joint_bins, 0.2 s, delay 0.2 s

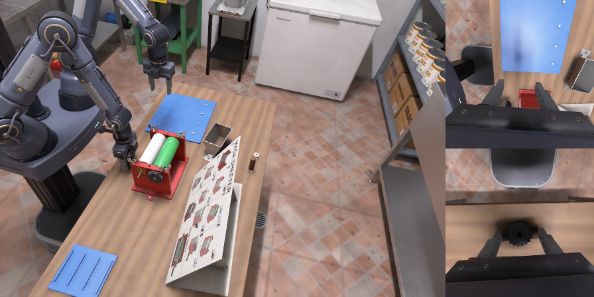R joints -56 62 -33 116 34 23 -3, 349 -15 12, -1 0 -100, -11 99 0, 70. L joints 1 15 9 111 -26 60 -69, 400 218 214, 0 0 -100, 100 0 0, 60. Torso joints 546. Base. Camera 847 -660 933, -13 67 -73, 96 27 8

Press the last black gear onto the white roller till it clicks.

131 130 130 127 128 126 127 145 128 128 128 128 128 128 128 139 128 128 128 128
